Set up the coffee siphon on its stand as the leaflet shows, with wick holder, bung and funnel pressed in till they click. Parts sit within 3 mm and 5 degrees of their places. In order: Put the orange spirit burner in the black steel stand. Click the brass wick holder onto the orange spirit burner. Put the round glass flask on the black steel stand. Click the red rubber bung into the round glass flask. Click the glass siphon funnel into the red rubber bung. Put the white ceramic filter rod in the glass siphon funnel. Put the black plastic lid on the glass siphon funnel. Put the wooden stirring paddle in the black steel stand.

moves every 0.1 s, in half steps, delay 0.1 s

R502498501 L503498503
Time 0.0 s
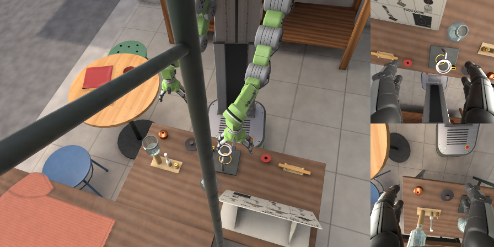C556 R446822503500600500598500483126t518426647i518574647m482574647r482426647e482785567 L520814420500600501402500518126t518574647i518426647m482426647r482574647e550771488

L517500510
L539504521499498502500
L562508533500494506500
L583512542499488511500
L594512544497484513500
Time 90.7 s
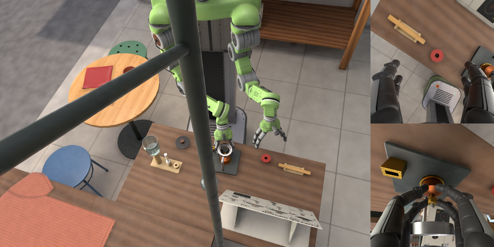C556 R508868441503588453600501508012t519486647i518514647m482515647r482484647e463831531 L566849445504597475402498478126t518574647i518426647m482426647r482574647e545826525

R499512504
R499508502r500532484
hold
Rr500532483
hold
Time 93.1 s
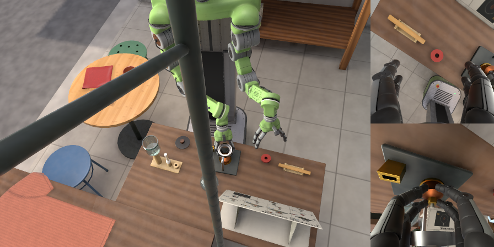C556 R508870442503588453600501508012t519486647i518514647m482515647r482484647e462832532 L566849444504597475402498478126t518574647i518426647m482426647r482574647e545826525

R499496502m500465481
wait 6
Rm500465480
hold
hold
R499500502
R498502501
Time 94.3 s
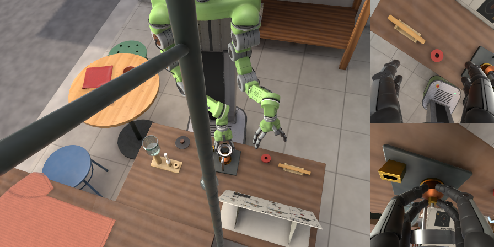C556 R508870442503589454600502508012t519486647i518514647m482515647r482484647e462832531 L566849445504597475402498478126t518574647i518426647m482426647r482574647e545826525

hold
Rt500497500i500503500m500468481r500532482
R499500502t500491500i500509500m500473483r500526484
Rm500475484r500525484
R499500502m500476485r500524485
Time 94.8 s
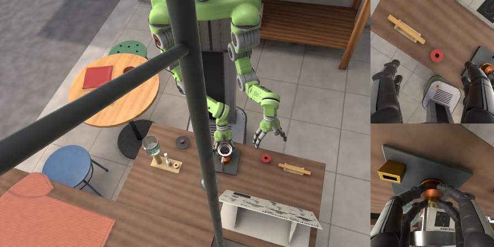C556 R508870442503589454600502508023t519480647i518519647m482515646r482484646e462832531 L566849445504597475402498478126t518574647i518426647m482426647r482574647e545826525

Rm500478487r500522487
Rm500479488r500521489
Rm500480489r500520490
Rm500481491r500519491
Rm500482492r500517492
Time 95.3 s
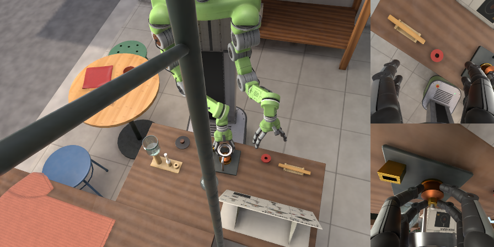C556 R508871442503589454600502508030t519477647i518523647m482516644r482484644e462832531 L566849445504597475402498478126t518574647i518426647m482426647r482574647e545826525

Rm500483493r500516493
Rm500484494r500515494
Rm500485494r500514494
Rm500486495r500513495
Rm500487496r500511496
Rm500489496r500510497
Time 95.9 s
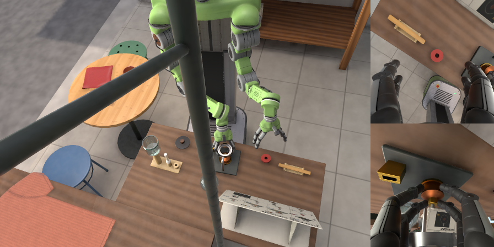C556 R508871442503589454600502508030t519477647i518523647m482517644r482484644e462832531 L566849445504597475402498478126t518574647i518426647m482426647r482574647e545826525

Rm500490497r500509498
Rm500491497r500508498
Rm500492498r500507498
Rm500493498r500506498
Rm500494499r500505499
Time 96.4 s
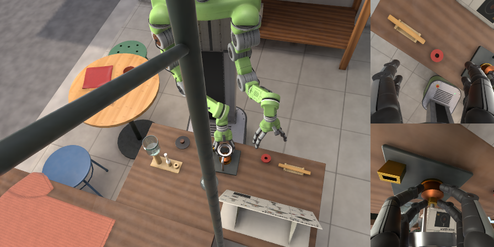C556 R508871442503589454600502508030t519477647i518523647m482517645r482483645e462832531 L566849445504597475402498478126t518574647i518426647m482426647r482574647e545826525

Rm500496499r500503499
Rm500497499r500502499
Rm500498499r500501499
Rm500499499r500501500
Rm500500499r500499500
Rm500501500
Rm500502501r500498501
Rm500502501r500497501
Rm500504501r500496501
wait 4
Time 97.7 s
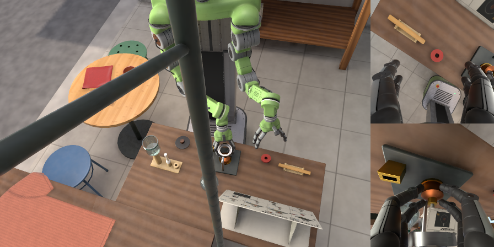C556 R508870442503589454600502508030t519477647i518523647m482522646r482478646e462832531 L566849445504597475402498478126t518574647i518426647m482426647r482574647e545826525

hold
R498490515
R497482528 L494498500t500497500i500503500m500503500r500497500
R495478536 L477496490t500492500i500509500m500509500r500491500
R496476540 L455496477502500499500t500488500i500512500m500512500r500488500
R494472549 L433494464502498501500t500490500i500511500m500511500r500489500
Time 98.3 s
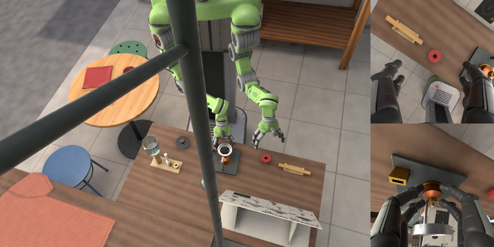C556 R507867447503588453600501508030t519477647i518523647m482522646r482477646e461833534 L562849443504597475403498478119t518568647i518433647m482433647r482567647e545826525

R491466554 L418490455503498503500t500492500i500511500m500511500r500489500
R480458549498502501500 L414488454505498503500t500494500i500511500m500511500r500489500
R466452538498504501500 L414488454507500502500t500495500i500511500m500511500r500489500
R442452517498506501500 L412488455507498504500t500494500i500511500m500511500r500489500
R422452496496508501500 L412486457507498504500t500493500i500511500m500511500r500489500
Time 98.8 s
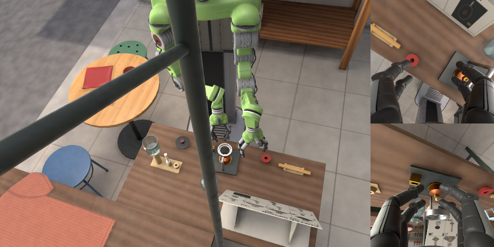C556 R502856459502588452600501507030t519477647i518523647m482522646r482477646e456833542 L541847431503598481403498476089t518555647i518450647m482450647r482550647e541822513

R409452483492510502500 L413484459507498504500t500492500i500504500m500504500r500496500
R403452478490510501500e477492514 L413482461507498504500t500491500i500505500m500505500r500495500e469462446
R404450480490508501500e476492512 L415480460507496504500t500491500i500504500m500504500r500496500e466458443
R405450484490506501500e480492511 L416478456507496502500t500500499i500506499m500506499r500494499
R402452482490502501500e484494508 L417478451509496502500t500487498i500525495m500525495r500475495
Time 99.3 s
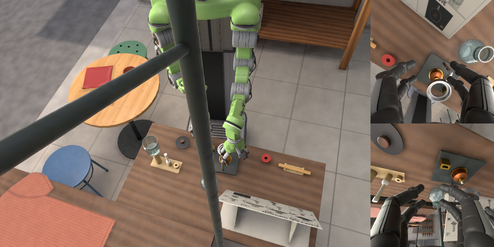C556 R478843454499584446600501500030t519477647i518523647m482522646r482477646e450832546 L517843420501599489404498473066t518542647i518460647m482460647r482540647e533812497

R401454478492500500500 L416474450509494502500t500497500i500501500m500501500r500499500
R406458479494500500500e495498495 L417474451507494502500i500494501m500494501r500506501e456442435
R414460481e492490486 L420476455507494502500t500503501e475468467
R435466488496502501500e495492489 L423486460505496503500t500501500e457452445
R458476497 L430500462506496500500
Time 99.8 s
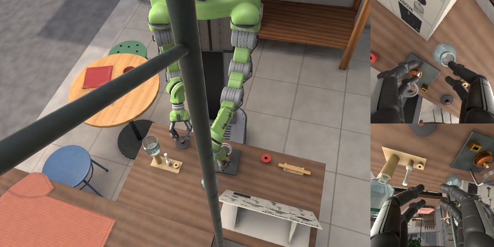C556 R453832448500581441600500500030t519477647i518523647m482522646r482477646e446830546 L495838407500600498405499468061t518539647i518462647m482462647r482538647e521799479

R480486501 L454514473
R494494502 L480524487499498502500
L495520497
hold
hold
